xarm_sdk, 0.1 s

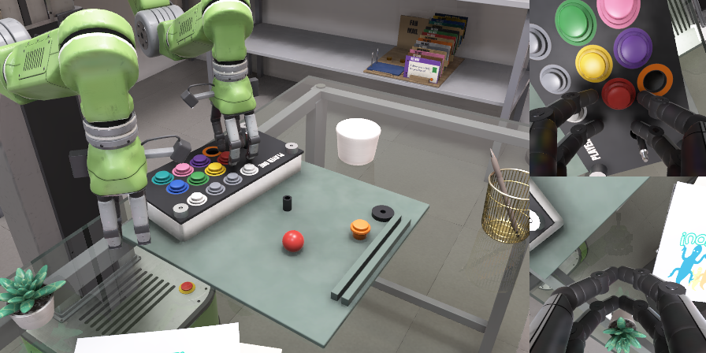R 461 -262 113, -3 -2 -100, 73 -68 -1, 0, tips 18 -5 147, 18 6 147, -18 6 146, -18 -4 146. L 405 55 69, 0 0 -100, -84 55 0, 41, tips 18 28 146, 18 -29 147, -18 -23 145, -18 23 145. Base. Camera 912 -600 551, -47 69 -55, 84 55 -2
right.set_servo_cartesian([460.9, -261.7, 112.9, -179.6, 1.9, 46.9])
right.set_gripper_position(0)
right.move_thumb(18.2, -4.5, 146.8)
right.move_index(18.4, 6.1, 146.6)
right.move_middle(-18.4, 6.4, 146.2)
right.move_ring(-18.4, -4.5, 146.1)
left.set_servo_cartesian([404.5, 55.2, 68.9, -179.9, 0.1, -123.2])
left.set_gripper_position(274)
left.move_thumb(18.4, 27.9, 146.4)
left.move_index(18.4, -28.7, 146.6)
left.move_middle(-18.4, -23.4, 145.4)
left.move_ring(-18.4, 23.4, 145.4)
base.move(0.0, 0.0, 0.0)

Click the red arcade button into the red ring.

right.set_servo_cartesian([461.1, -261.7, 112.8, -179.7, 1.9, 46.9])
right.move_thumb(18.3, 5.5, 142.0)
right.move_index(18.4, -8.4, 139.9)
right.move_middle(-18.4, -6.4, 140.5)
right.move_ring(-18.4, 8.7, 140.3)
left.set_servo_cartesian([404.4, 55.7, 74.3, -179.9, 0.1, -123.2])
left.set_gripper_position(256)
left.move_thumb(18.4, 26.9, 146.3)
left.move_index(18.4, -26.7, 146.4)
left.move_middle(-18.4, -26.6, 146.7)
left.move_ring(-18.4, 26.1, 146.4)
